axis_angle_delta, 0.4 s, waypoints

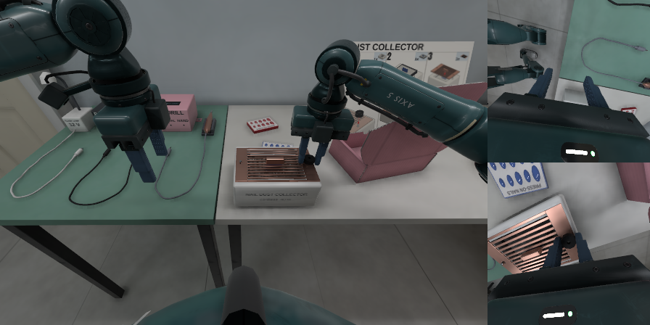R 466 -156 94, 0 0 -100, -16 -99 0, 26. L 378 161 161, 0 0 -100, 100 1 0, 60. Base. Head 0 42. Camera 113 0 399, 74 0 -67, 0 -100 0

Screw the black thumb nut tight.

right rotation: 0.00 0.00 -1.00 37.6; gripper: 2.3
left rotation: -0.39 0.87 -0.31 0.1
base: 0.0 0.0 0.0
head: 0.1 0.0
